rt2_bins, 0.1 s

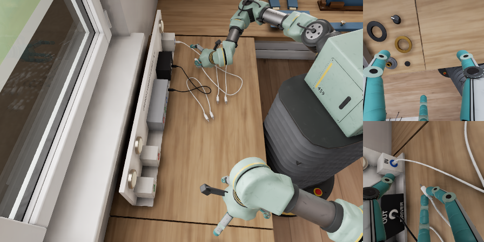R 402 -537 760, 27 -71 -65, -23 61 -76, 51, tips 0 -73 147, 11 8 149, -10 9 150. L 561 242 991, 0 0 -100, 0 -100 0, 142, tips 0 82 147, 71 -41 147, -71 -41 147. Base. Camera 716 337 1690, -11 -50 -86, -96 29 -4

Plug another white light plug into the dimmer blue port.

0 131 130 138 127 126 138 192 128 128 128 128 128 128 128 128 128 128 128 128 128 128 128 0 128 128 128 128 128 128 128 128 128 128 128 128
